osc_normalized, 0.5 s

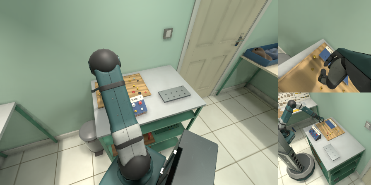R 544 -341 57, 0 0 -100, 80 -59 0, 4, tips 17 33 106, 18 61 108, 6 44 75. Base. Head -60 46. Camera -20 103 748, 35 -60 -72, -87 -50 0

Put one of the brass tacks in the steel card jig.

[0.030, 0.039, -0.150, 0.000, -0.002, 0.012, 0.91, 0.000, 0.000, 0.000, 0.000, 0.000, 0.000, 0.000, 0.000, 0.000, 0.000, 0.000, 0.000, 0.000, 0.000]
